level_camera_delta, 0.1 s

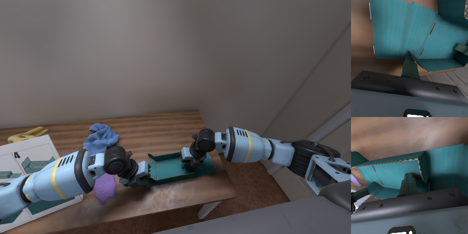R 41 572 265, -39 92 -7, 90 40 17, 0. L -119 568 184, 41 91 -6, 90 -39 21, 0. Base. Camera 587, 0 68 74, 100 0 0

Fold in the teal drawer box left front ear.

R500514498499500499505 L506498522500500500500 B500500500
